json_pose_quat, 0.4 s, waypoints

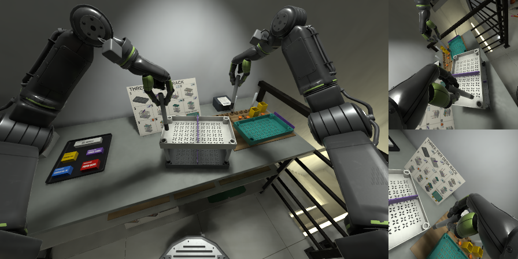R 632 -175 371, 0 0 -100, 80 60 0, 8, tips 15 35 124, 24 57 125, 6 59 125, -10 43 56, -22 42 51. L 478 110 373, 0 0 -100, -47 88 0, 8, tips 15 -36 124, 24 -58 125, 6 -60 125, -10 -42 56, -22 -42 51. Base. Head 0 43. Camera 106 3 595, 73 0 -68, 0 -100 0
{"right": {"position": [0.632, -0.175, 0.371], "rotation": [0.002, -0.448, -0.894, 0.001], "gripper": 0.008, "thumb": [0.015, 0.035, 0.124], "index": [0.024, 0.057, 0.125], "middle": [0.006, 0.059, 0.125], "ring": [-0.010, 0.043, 0.056], "little": [-0.022, 0.042, 0.051]}, "left": {"position": [0.478, 0.110, 0.373], "rotation": [0.001, 0.243, -0.970, 0.000], "gripper": 0.008, "thumb": [0.015, -0.036, 0.124], "index": [0.024, -0.058, 0.125], "middle": [0.006, -0.060, 0.125], "ring": [-0.010, -0.042, 0.056], "little": [-0.022, -0.042, 0.051]}, "base": [0.000, 0.000, 0.000], "head": [0.000, 0.749]}

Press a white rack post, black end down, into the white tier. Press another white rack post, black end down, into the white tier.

{"right": {"position": [0.632, -0.176, 0.371], "rotation": [0.002, -0.448, -0.894, 0.000], "gripper": 0.000, "thumb": [0.016, 0.046, 0.120], "index": [0.022, 0.050, 0.123], "middle": [0.006, 0.053, 0.122], "ring": [-0.011, 0.043, 0.056], "little": [-0.021, 0.042, 0.051]}, "left": {"position": [0.478, 0.109, 0.372], "rotation": [0.001, 0.243, -0.970, -0.001], "gripper": 0.000, "thumb": [0.016, -0.051, 0.119], "index": [0.022, -0.050, 0.122], "middle": [0.006, -0.051, 0.121], "ring": [-0.010, -0.043, 0.055], "little": [-0.021, -0.041, 0.051]}, "base": [-0.006, 0.016, -0.008], "head": [0.002, 0.749]}
